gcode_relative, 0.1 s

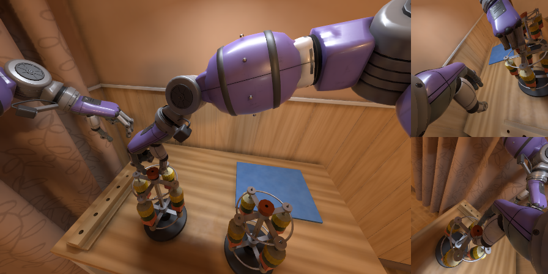R 387 136 239, 0 0 -100, 4 100 0, 15, tips 13 26 125, 16 67 126, 7 44 70, -10 41 63. L 514 276 262, 13 -10 -99, -36 92 -14, 39, tips 15 -20 124, 24 -74 125, 7 -74 125, -10 -40 66. Base. Camera 120 0 529, 82 0 -57, 0 -100 0

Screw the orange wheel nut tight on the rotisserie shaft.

T1 G91 G1 X0.0 Y0.0 Z0.0 A0.0 B0.0 C0.0 S17.5
T1 M100 (thumb) -1.5 -6.9 1.1
T1 M100 (index) -0.7 6.7 0.9
T2 G91 G1 X0.0 Y0.0 Z0.0 A0.0 B0.0 C0.0 S38.8
